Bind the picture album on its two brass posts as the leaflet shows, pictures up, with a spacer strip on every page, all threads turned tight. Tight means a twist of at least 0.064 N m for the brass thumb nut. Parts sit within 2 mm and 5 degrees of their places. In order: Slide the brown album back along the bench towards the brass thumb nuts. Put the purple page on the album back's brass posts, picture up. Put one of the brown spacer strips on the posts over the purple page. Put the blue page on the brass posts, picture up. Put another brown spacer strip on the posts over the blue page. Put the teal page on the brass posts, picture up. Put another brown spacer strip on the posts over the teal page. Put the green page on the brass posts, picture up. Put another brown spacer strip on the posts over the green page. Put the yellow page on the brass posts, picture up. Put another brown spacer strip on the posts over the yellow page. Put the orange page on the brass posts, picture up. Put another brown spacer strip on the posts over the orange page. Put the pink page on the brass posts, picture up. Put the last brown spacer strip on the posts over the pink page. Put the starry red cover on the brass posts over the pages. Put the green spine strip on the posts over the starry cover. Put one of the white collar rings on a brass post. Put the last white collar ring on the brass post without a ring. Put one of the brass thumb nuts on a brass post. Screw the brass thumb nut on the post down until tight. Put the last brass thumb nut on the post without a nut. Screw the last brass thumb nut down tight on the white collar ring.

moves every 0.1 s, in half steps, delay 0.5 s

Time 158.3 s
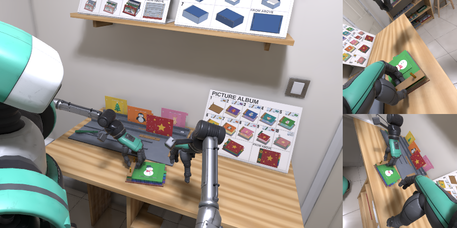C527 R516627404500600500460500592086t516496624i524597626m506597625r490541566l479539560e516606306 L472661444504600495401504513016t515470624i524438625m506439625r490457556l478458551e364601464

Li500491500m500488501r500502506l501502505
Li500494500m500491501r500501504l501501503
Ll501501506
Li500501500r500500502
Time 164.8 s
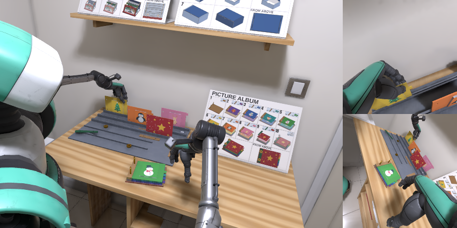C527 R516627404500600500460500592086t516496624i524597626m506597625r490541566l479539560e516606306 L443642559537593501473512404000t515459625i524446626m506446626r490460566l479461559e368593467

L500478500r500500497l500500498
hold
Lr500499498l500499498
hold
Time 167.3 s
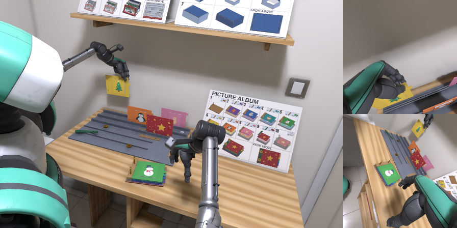C527 R516627404500600500460500592086t515496624i524597626m506597625r490541566l479539560e516606306 L447607553536593493473503404000t515458624i524447626m506446625r490458556l478459551e372589469

L564536403457498508500
L564536403457498508500
L563538405457498508500
L563538405457498508500t502483493i497510496m500509495r500499499
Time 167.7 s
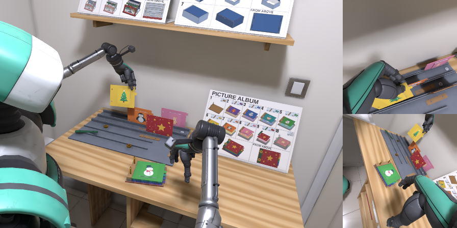C527 R516627405500600500460500592086t516496624i524597626m506597625r490541566l479539560e516606306 L459613533532589467476474406000t515458624i524447626m506446625r490458556l478459551e380594471

L561538404457498508500e549530491
L561538404458498509500
L559538405458498509500
L560538403458498509500e542524487
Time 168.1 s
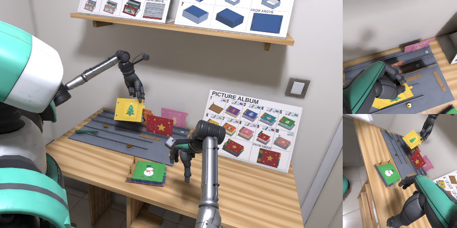C527 R516627404500600500460500592086t515496624i524597626m506597625r490541566l479539560e516606306 L472620511527576441480445419000t515458624i524447626m506446625r490458556l478459551e391601471

L559542405459498507500e539524483
L556548410459498507500e542534475
L554556413462498506500e542540471
L549564417467498506500
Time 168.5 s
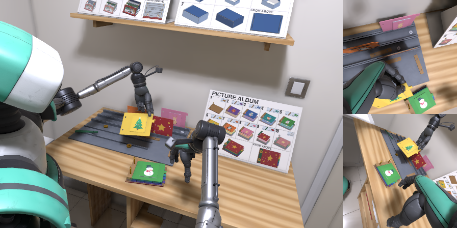C527 R516627404500600500460500592086t515496624i524597626m506597625r490541566l479539560e516606306 L485628490524556421486421440000t515458624i524447626m507446625r490457556l478459551e402608469

L544562426469498506500
L532548447476498505500
L519530467486498504500
L507512483
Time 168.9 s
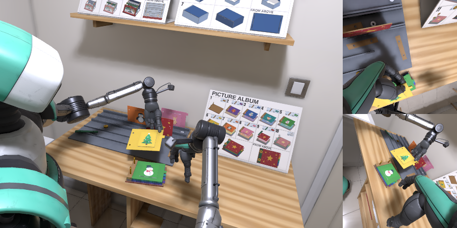C527 R516627404500600500460500592086t516496624i524597626m506597625r490541566l479539560e516605306 L497636469523531408491406467000t515458624i524447626m507446625r490457556l478459551e411614465

hold
L500500500
hold
L500500500498500499500
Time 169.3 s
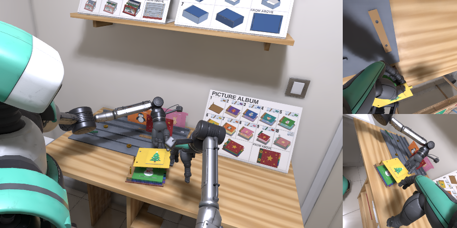C527 R516627404500600500460500592086t515496624i524597626m506597625r490541566l479539560e516606306 L507647454523510403496401489000t515458624i523447625m507446625r490457556l478459551e419622458

L493500501
L486502501496500500500
L478504502493500501500t503482493i498508497
L471506502493502501500
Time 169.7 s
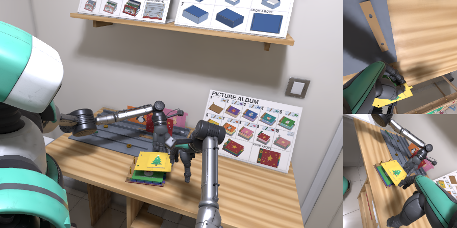C527 R516627404500600500460500592086t516496624i524597626m506597625r490541566l479539560e516606306 L508649452523508403497400491000t515459624i523447625m507446625r490457556l478459551e419623457

L471508502493502501500
L478510502493500501500
L488508500
L496506500
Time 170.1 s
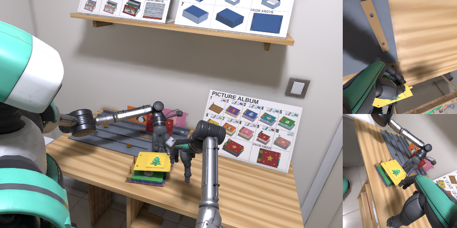C527 R516627404500600500460500592086t516496624i524597626m506597625r490541566l479539560e516606306 L506649452523506403496400493000t515459624i523447625m507446625r490457556l478459551e418624457

hold
hold
hold
L498500499501500498500
